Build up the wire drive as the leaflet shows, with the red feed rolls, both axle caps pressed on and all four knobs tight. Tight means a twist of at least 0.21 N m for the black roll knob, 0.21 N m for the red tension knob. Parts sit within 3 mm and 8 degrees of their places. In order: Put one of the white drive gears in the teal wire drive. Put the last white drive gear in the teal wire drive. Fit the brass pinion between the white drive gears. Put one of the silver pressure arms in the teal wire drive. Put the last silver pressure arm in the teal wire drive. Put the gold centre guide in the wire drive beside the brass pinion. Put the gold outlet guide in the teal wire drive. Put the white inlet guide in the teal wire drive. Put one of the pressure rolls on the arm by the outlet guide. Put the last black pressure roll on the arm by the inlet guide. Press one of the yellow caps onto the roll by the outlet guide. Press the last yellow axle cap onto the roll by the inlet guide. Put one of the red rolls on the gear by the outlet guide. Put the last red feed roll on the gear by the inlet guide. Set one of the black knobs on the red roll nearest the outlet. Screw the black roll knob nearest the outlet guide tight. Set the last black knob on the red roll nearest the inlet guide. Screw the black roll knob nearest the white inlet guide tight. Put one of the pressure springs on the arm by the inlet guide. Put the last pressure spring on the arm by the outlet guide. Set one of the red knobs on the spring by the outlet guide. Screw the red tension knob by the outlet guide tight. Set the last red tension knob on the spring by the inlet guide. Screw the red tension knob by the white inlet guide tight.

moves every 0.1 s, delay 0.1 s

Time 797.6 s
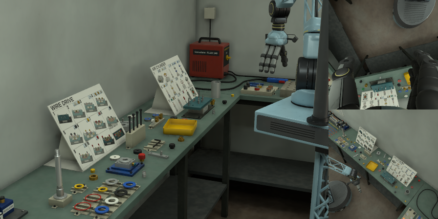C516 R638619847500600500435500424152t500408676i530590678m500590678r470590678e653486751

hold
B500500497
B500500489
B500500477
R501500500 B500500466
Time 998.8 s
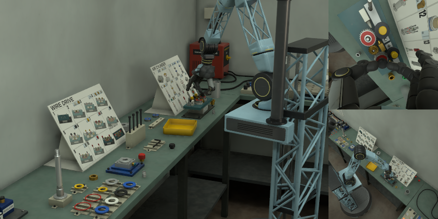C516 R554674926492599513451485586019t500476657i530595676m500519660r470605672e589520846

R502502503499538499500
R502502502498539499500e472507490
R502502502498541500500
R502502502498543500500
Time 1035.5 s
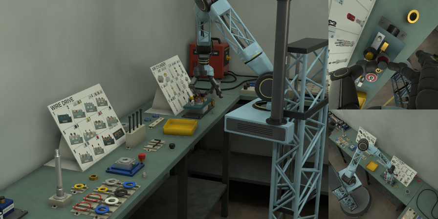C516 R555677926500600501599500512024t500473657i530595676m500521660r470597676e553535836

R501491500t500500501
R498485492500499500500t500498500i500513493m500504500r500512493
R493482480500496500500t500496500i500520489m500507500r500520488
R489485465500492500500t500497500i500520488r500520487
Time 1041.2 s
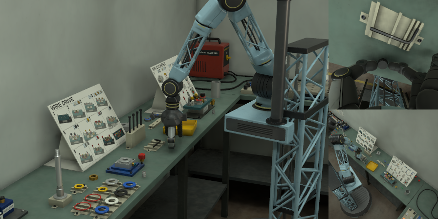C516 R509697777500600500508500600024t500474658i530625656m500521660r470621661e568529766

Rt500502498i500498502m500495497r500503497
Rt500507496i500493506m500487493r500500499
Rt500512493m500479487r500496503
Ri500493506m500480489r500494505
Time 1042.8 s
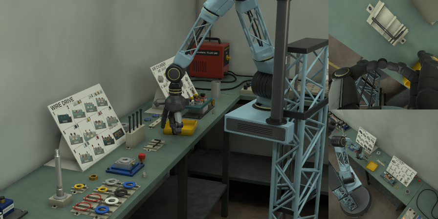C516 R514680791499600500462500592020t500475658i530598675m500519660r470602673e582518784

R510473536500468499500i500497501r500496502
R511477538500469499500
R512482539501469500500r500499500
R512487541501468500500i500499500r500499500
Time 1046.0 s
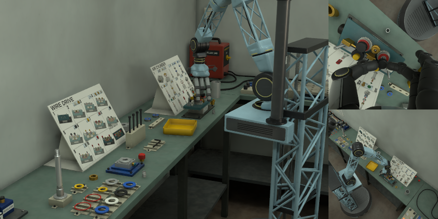C516 R548672909500600500519500402020t500475658i530595676m500519660r470595676e585519838

hold
R500503498
R501506498
R501507499
R500506499
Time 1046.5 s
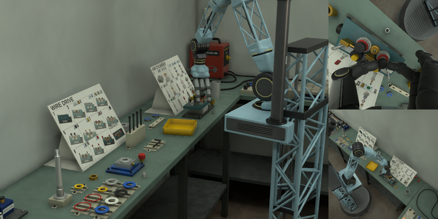C516 R548674909500600500519500402020t500475658i530595676m500519660r470595676e584519839

R500504499
hold
hold
hold
hold
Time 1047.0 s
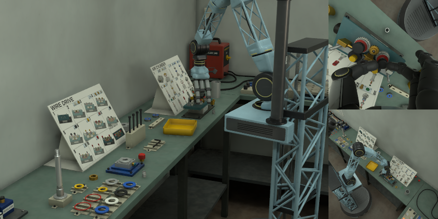C516 R548675909500600500519500402020t500475658i530595676m500519660r470595676e584520840

R501500501497506499500t500513493m500481491r500499500
R500500502494513499500t500512494m500483492
R500500502495522500500t500511494m500484492
R500500501498531500500t500510494m500485492
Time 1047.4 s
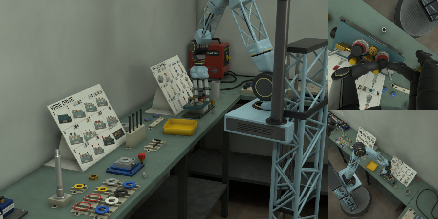C516 R548675909500600494501494400020t500476658i530595676m500519661r470594676e582521842

R500500501498541500500t500509495
R500500501498548501500m500485492
R500500501498552502500t500508495m500486492
R500500501498553502500t500508496m500486493
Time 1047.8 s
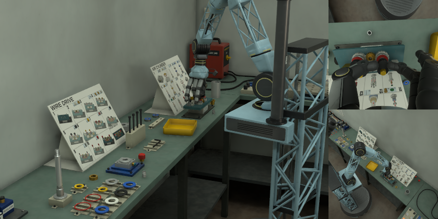C516 R547675909496600493445492417020t500476657i530595676m500520661r470594676e580521841

R500500501498551502500e495500490
R500500501499550503500
R500500501499549503500
R499500501500548503500e494498487
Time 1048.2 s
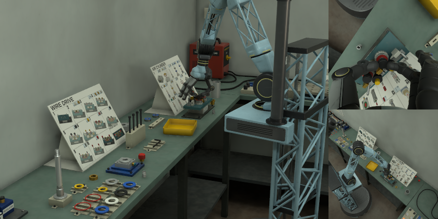C516 R547675909487599498401487490020t500476657i530595676m500520661r470594676e579521835

R499500501501547503500
R499500501501544503500
R500501502501542502500e487503482
R499501502501541501500
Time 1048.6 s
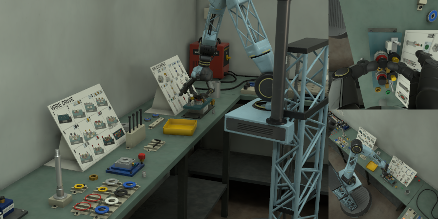C516 R547675909486599509418484555020t500476657i530595676m500519661r470594676e575520828

R499501502501541501500
R500501502501540501500e471510477
R500501502501540500500
R500501502500540500500
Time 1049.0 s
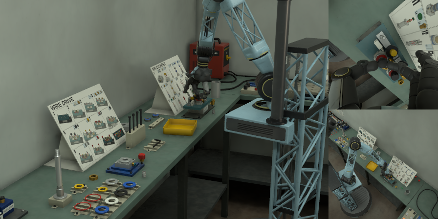C516 R548675909492598515458483589020t500476657i530595676m500519661r470594676e567523820

R500501503500541500500e458526473
R500501502500541500500
R500501502500541499500
R500501502499543500500e454537482
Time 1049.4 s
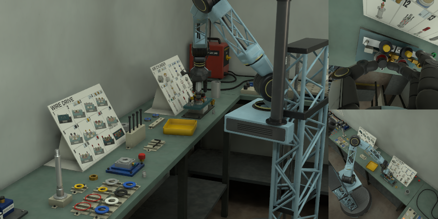C516 R548675910504599516527484595020t500475658i530595676m500518661r470594676e545536807

R500501502499544500500
R501501502498545501500
R501501502498545502500e467537497
R501501502499545502500
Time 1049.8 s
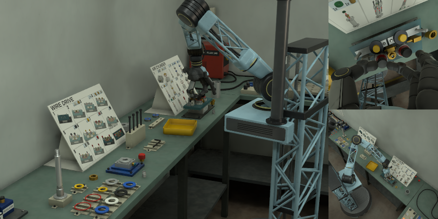C516 R548675909510599508582487556020t500475658i530595676m500518661r470594676e529552803

R500501501499546502500
R500501501499547502500
R500501501499548502500e480528506
R500502501500548503500
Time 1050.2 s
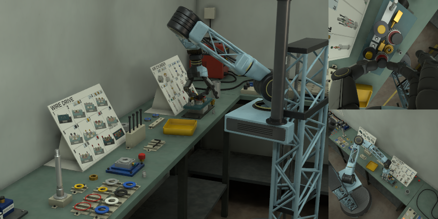C516 R548675909510600500599490498020t500475658i530595676m500518661r470594676e522561803

R501502501501545502500t500505498m500492496e485524505
R501501501500539502500t500501500m500498500
R500501501500524501500t500499500m500500501
R501498501500497500500m500501501e500500500
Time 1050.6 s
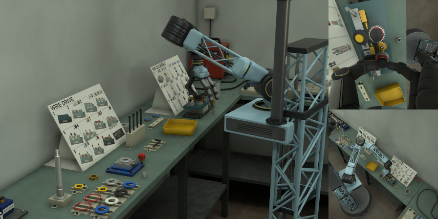C516 R548675909505600496578493437020t500475658i530595676m500519661r470594676e515572805

R500496501499473499500t500498500m500501500e506489498
R499495501499459498500t500497500m500502500e512480497
R500495501499454498500t500495500i500514493m500506499r500514493e515476495
R500497499500453497500i500517491m500507499r500520489e517475494
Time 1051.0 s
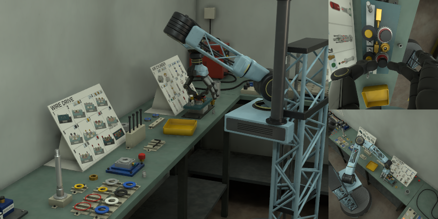C516 R548673910508600498597491478024t500473658i530595676m500520661r470595676e518567804

R500499500501453497500t500498500i500521488m500505499r500517490
R499500500501453497500t500501500i500517488r500515490e520474494
R500500499501453497500t500501500i500513490r500511492
R500500499502454498500i500506495r500509493e527470497
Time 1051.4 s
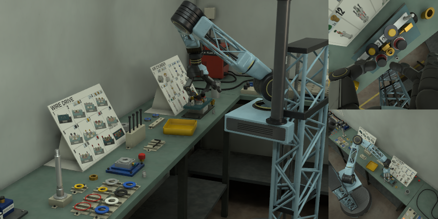C516 R548673910511599506587487548032t500471658i530619662m500526660r470617663e526555802

R501499499502455499500r500506495
R501500499502455499500i500504496
R500500500502456499500
R501500500502457499500i500502498e541467516
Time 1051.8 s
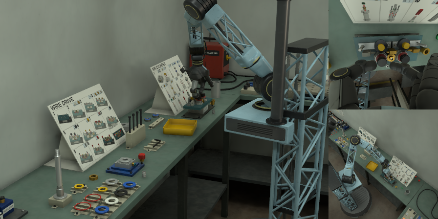C516 R548673910504599516528484595031t500471658i530622660m500526660r470624657e545536806

R500499500502458500500i500504496
R501499500501459500500
R501499500500460500500e540477526
R501500500499461500500
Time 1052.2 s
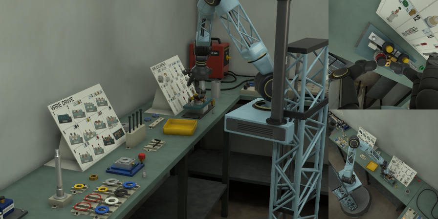C516 R548673910495598517472482595031t500471658i530622660m500526660r470624657e560526813

R500500500499461500500
R501499501499460500500e527491524
R500499500499460500500
R500500500499459499500
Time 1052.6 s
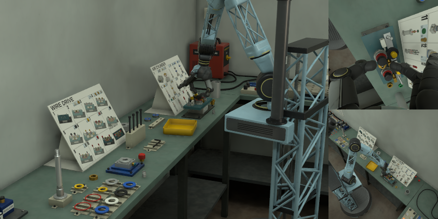C516 R548673910487599510423484561031t500471658i530622660m500526660r470624657e573520824

R500500501499458499500
R500500501499457498500e506501516
R500500500499456498500
R500500500500454497500
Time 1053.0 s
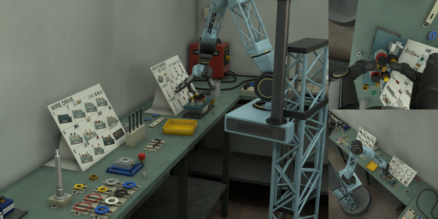C516 R547673909486599500401486502031t500471658i530622660m500526660r470624657e579520832

R500500501501452497500e500502512
R499500500501450497500
R499500499501449498500
R501500500501449498500e504501507
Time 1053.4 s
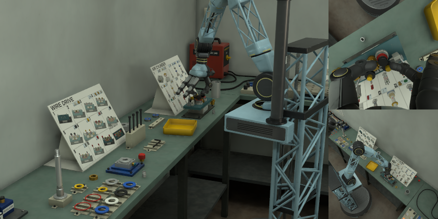C516 R547673909493600494427491433031t500471658i530622660m500526660r470624657e580520838

R501500500502449499500
R500501499502450499500
R500502500501451500500e504500505
R500503500501460500500t500504500i500503497m500497500
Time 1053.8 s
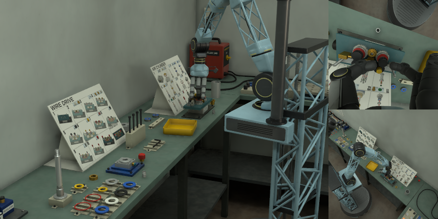C516 R548673909500600494505494400031t500471658i530622660m500526660r470624657e583521841

R499502500501476500500t500505500m500495500
R500500500500487500500
R501501500500490500500t500504500m500495500e505500505
R500502500500490500500m500495500e512499510
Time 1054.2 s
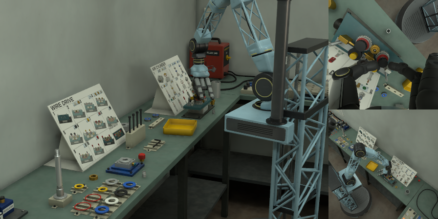C516 R548674909502600495533494406022t500476658i530621660m500521660r470624657e585521843

R500501499500490500500t500503500m500495500e517499513
R501500500500492500500t500498500m500499500e515499511
Rt500502498i500503497m500496498r500498501
R500501500t500505496i500499501m500491495r500493506
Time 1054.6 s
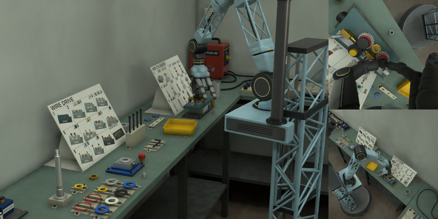C516 R548674909503600495543494410019t500476658i530621661m500519660r470624658e590520847

Rt500508496i500495504m500487493r500493506
Ri500493506r500492506
Rt500509496i500492506m500486493r500492506
Ri500493505r500492506
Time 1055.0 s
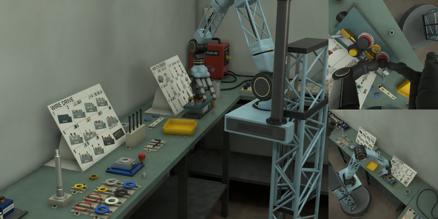C516 R548674909503600495543494410019t500477658i530615665m500519660r470616664e590520847

R500500500500506500500i500495503r500492505e504500503
R500500500500519500500r500492505
R499501500500532500500i500501499r500492505
R499501500499542500500r500492505
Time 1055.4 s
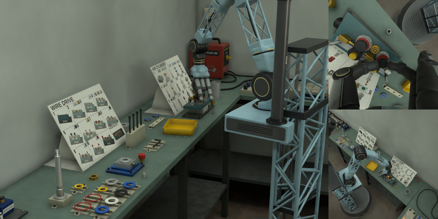C516 R548674909501600494517494402019t500477658i530603673m500519660r470605671e590520847

R499501500499548500500r500492504
R499501500498551501500
R499501500498552501500
R498501501498552501500r500496501
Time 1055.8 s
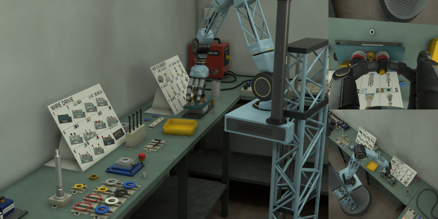C516 R548674909496600493453492412019t500477658i530603673m500519660r470598675e589520846

R498501501498551502500
R498501501498550503500
R498501502499550503500
R498501502500547503500
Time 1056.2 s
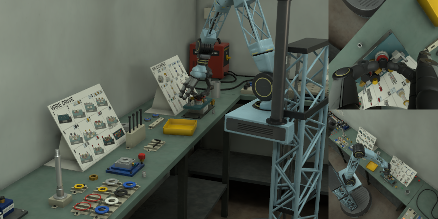C516 R548674909488599497403488479019t500477657i530603673m500519661r470594676e588519841

R498502502500545503500
R499502503500543503500
R499502503501541503500e490499486
R499502503501539502500
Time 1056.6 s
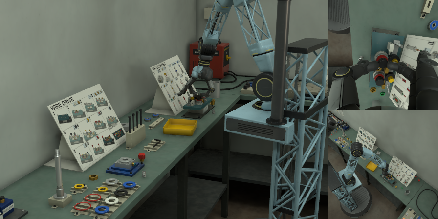C516 R547674909486599505408485536019t500477657i530603673m500519661r470594676e587518837

R499501504501538501500
R500501504501537501500
R500501504501537501500
R500502504501536500500t500508498m500485491
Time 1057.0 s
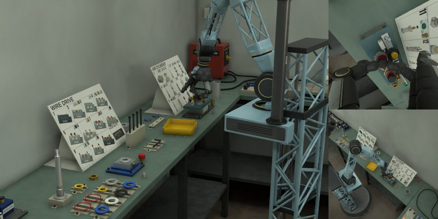C516 R547674909491599514449483584019t500477657i530603673m500519661r470594676e579519828

R501502504501536500500
R501502504501536500500e468512479
R501501504501538500500e463516478
R502501503500541500500e460519479
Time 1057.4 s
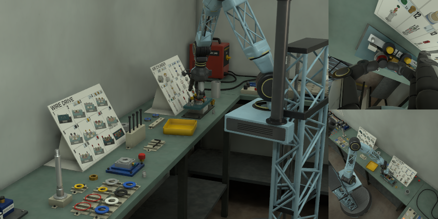C516 R547674909498599516494484598019t500476658i530603673m500518661r470594676e570522822

R502501503500543500500
R502501503499546500500
R502501502499548500500
R502501502499550501500
